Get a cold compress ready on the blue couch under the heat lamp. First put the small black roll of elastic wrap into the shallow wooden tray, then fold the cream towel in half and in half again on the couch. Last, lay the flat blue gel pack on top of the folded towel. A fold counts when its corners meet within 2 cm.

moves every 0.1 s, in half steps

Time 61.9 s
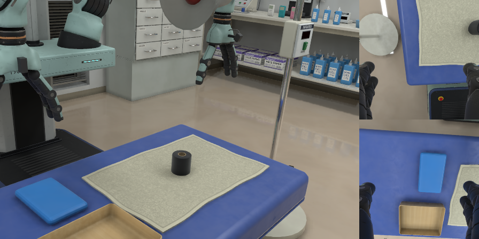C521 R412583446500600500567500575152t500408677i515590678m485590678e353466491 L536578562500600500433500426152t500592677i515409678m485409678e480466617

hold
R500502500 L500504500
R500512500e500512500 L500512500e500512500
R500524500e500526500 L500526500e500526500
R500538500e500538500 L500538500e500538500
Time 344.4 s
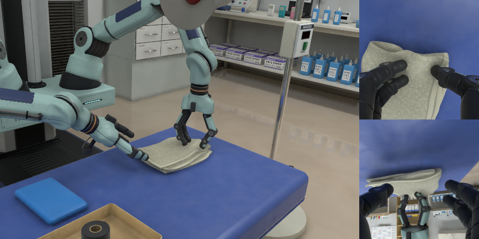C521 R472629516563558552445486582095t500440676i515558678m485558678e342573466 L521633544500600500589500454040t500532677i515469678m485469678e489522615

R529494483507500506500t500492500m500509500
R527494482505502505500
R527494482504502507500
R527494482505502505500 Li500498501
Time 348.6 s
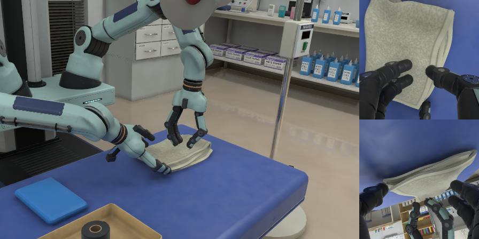C521 R489632510556559558450468580111t500432676i515566678m485567678e362579470 L510627526492600496589505455021t500522676i515479678m485478678e486523606

L463500441496500509500t500496500i500504500m500504500
L465500442496500507500t500496500i500504500m500504500
L467500444494500507500t500496500i500504500m500504500
L468504448495500505500t500496500i500504500m500504500
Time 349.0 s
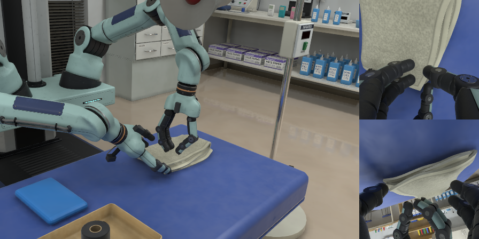C521 R489632510556559558450468580111t500432676i515566678m485567678e362579470 L502627514487599493589509455012t500518676i515484678m485483678e484529598

L472510456497500505500t500496500i500504500m500504500
L475518467t500496500i500504500m500504500
L484522482t500496500i500504500m500505500
L493520494t500496500i500505500m500505500
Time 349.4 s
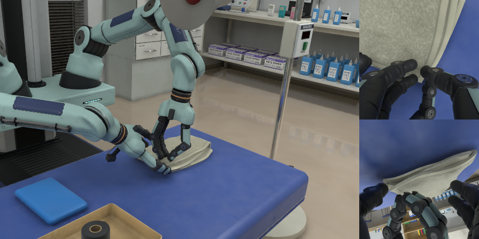C521 R489632510556559558450468580111t500432676i515566678m485567678e362579470 L498630508485599493589510455002t500513676i515488678m485488678e482533593

L500516498t500496500i500505500m500505500
L504514501t500496500i500504500m500505500
L505512503t500495498i500504498m500504498
L507510504t500485493i500512495m500512495
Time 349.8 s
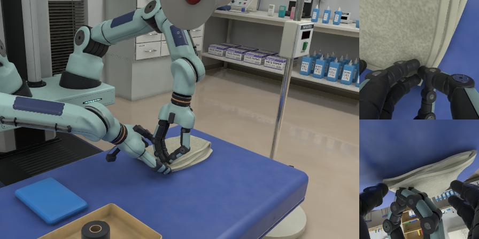C521 R489632510556559558450468580111t500432676i515566678m485567678e362579470 L498633508485599493589510455000t500508676i515492678m485493678e483534593

L507510504t500477487i500519491m500518491
L505506503t500478487i500519491m500518491
hold
hold
L500502500
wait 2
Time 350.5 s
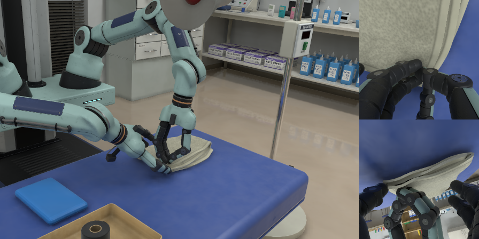C521 R489632510556559558450468580111t500432676i515566678m485567678e362579470 L499634509485599493589510455000t500503674i515496676m485496676e484535593

R501504502
R499506504
R497504505
R497502505
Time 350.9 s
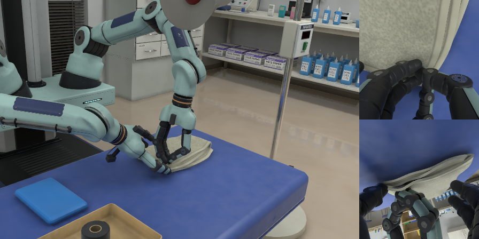C521 R489632511556559558450468580112t500432676i515566678m485567678e362579470 L499634509485599493589510455000t500503674i515496676m485496676e484535593

hold
hold
hold
L499494498505500497500
L498486493512500493500
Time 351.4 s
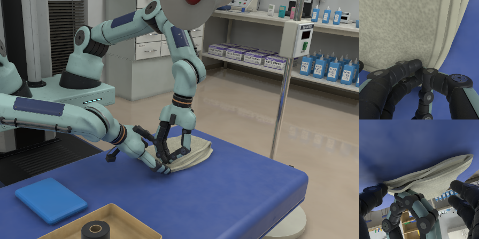C521 R489633511556559558450468580112t500432676i515566678m485567678e362579470 L499634509485599494589510455000t500503674i515497676m485496676e483535592

L493484486521502489500
L490490481526504488500
L491502487518502492500
L495512497507500496500
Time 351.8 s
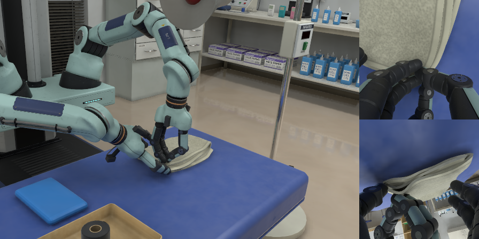C521 R489633511556559558450468580112t500432676i515566678m485567678e362579470 L498632506492599508589510455000t500503674i515497676m485496676e474538581

L501518504
Rt500499501 L499518504
L500512502
Rt500498501
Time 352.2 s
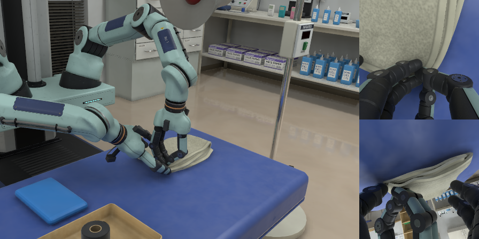C521 R489633511556559558450468580112t500432677i515566678m485567678e362579470 L498635507493599508589510455000t500503674i515497676m485496676e475539581

Rt500499500
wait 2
R501500496 L500504500
R502498492500500500500
R498494485497500497500t500500499
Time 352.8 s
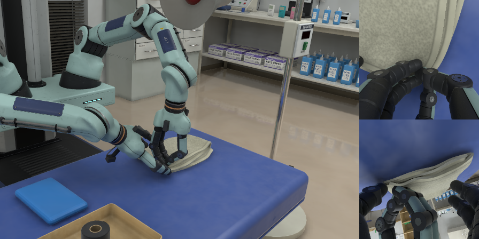C521 R489632510556559558450468580113t500431677i515566678m485567678e362579470 L498635507493599508589510455000t500503673i515497676m485496676e475539581

R492490482495500495500 L500504500
R488488481494500492500t500501500
R488490481494500492500t500501500
R488490481492502490500
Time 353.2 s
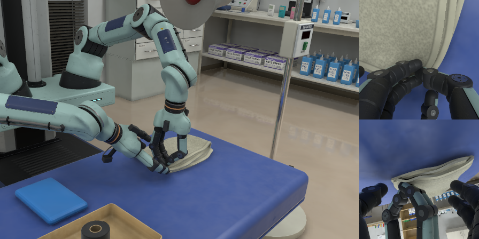C521 R487630506559559556448474582112t500432677i515566678m485567678e358578468 L498635507493599509589510455000t500503673i515497676m485496676e475539581

R486492480489502487500
R484496483483502479500
R485502488478500474500
R489510493481500477500
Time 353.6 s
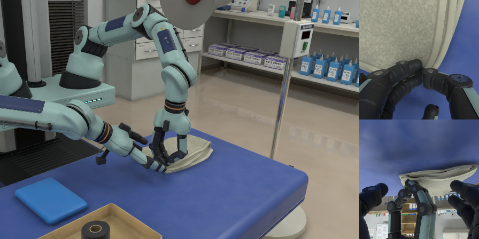C521 R484629502567556548447491584112t500432677i515566678m485567678e349578467 L498635507493599509589510455000t500503673i515497676m485496676e475539581

R496512499487500484500
R500510502
hold
hold
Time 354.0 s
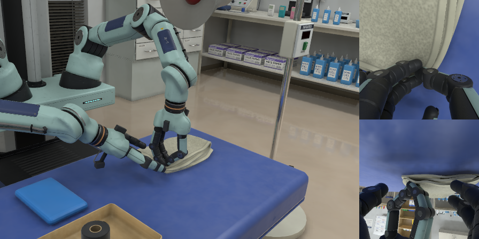C521 R484631502571554545447500585112t500432677i515566678m485567678e346580467 L498635507493599509589510455000t500503673i515497676m485496676e475539581

hold
R501504502
R501510504
R500514506
R499514506
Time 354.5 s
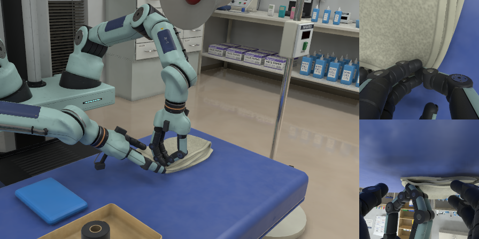C521 R484633503571554545447500585112t500432677i515566678m485567678e347581467 L498635507493599509589510455000t500503673i515497676m485496676e475539581

R496510507
R494504507
R494502507
R494502507
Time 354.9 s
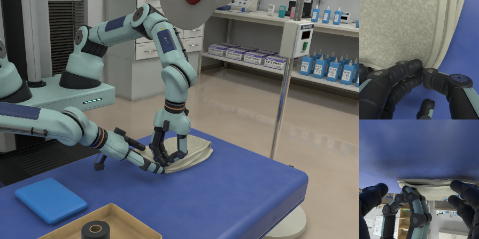C521 R483634504571554545447500585112t500432677i515566678m485567678e346581467 L498635507493599509589510455000t500503673i515497676m485496676e475539581

Ri500501499e496504499
R498500501
Ri500502499
hold
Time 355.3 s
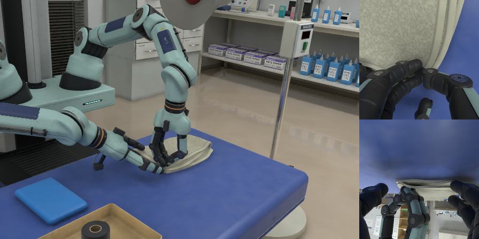C521 R482634505571554545447500585111t500432677i515566678m485567678e345582467 L498635507493599508589510455000t500503673i515497676m485496676e474540581

Ri500502500
Ri500500501
hold
R500498500
R499492498
R498490493
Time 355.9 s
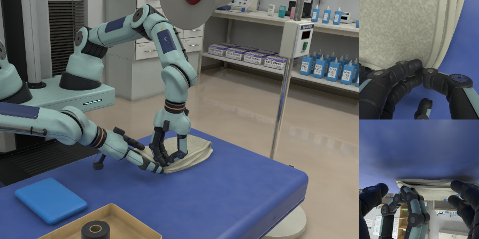C521 R482634505571554545447500585112t500432677i515566678m485567678e345581466 L498635507493599508589510455000t500503673i515497676m485496676e474540581

R494490484
R492496475 L500502500
R494502467 L500498500
R497510470 L500494500
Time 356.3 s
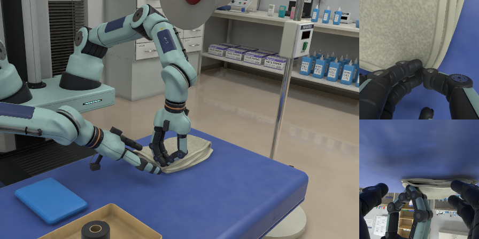C521 R481633500571554545447500585112t500432677i515566678m485567678e343582466 L498635507493599508589510455000t500503673i515497676m485496676e474540581

R502512476 L500486500
R504510484 L501476502
R501504494 L503466505
L503468505
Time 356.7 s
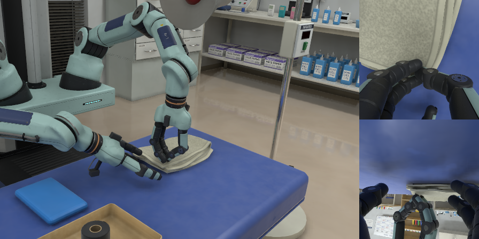C521 R481635497571554545446500584112t500432677i515566678m485567678e344584467 L498630507493599508589510455000t500503673i515497676m485496676e474537582

hold
L502496500
hold
hold
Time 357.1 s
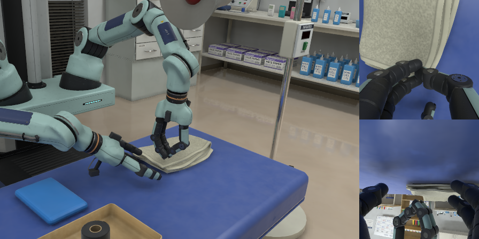C521 R481634497571554545447500585112t500432677i515566678m485567678e343584467 L499628507493599508589510455000t500503673i515497676m485496676e474536582

R488500514 L510492525496500499500t500481489i500515492m500516492
R475500527 L520482551492500498500t500495496i500502497m500503497
R467498533 L527474565490500499500t500520502i500483501m500478502
R467500533 L526476562490500499500t500537503i500465502m500460502
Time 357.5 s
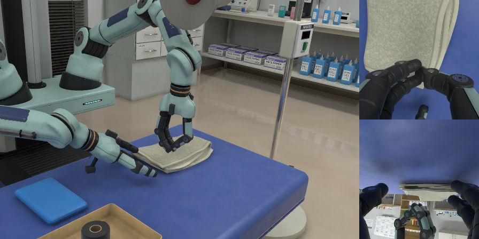C521 R477634501571554545447500585112t500432677i515566678m485567678e340582466 L502625515494600504589507455000t500506673i515494675m485493676e478528592

R469500533 L527478563492500500500t500543504m500463503
R469498533e471494499 L527476563492500500500t500528501i500471501m500475500
R469500533e473490499 L527478563492500500500m500490500e520462575
R469500533 L526476562490498498500e516464576
